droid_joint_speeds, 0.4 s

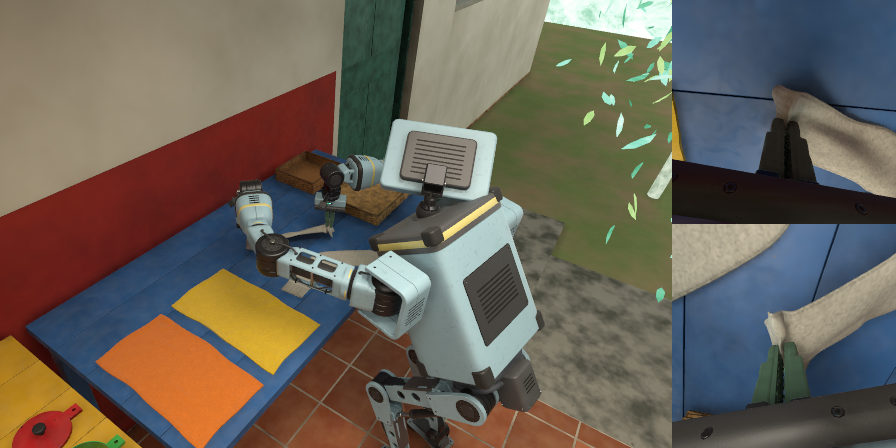R joints 130 10 -89 78 94 -93 -62, 561 -8 60, 0 0 -100, 77 64 1, 4. L joints 128 30 -86 60 90 -96 35, 666 259 56, 0 0 -100, 7 -100 0, 3. Torso joints 281. Base. Camera -439 1012 1090, 56 -59 -59, -70 -71 5

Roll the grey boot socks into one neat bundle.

[0.07, 0.26, 0.12, 0.58, 0.10, -0.10, 0.06, 0.95, 0.12, 0.39, 0.01, 0.93, 0.16, -0.10, 0.77, 1.00, -0.002, 0.000, 0.000, 0.000]
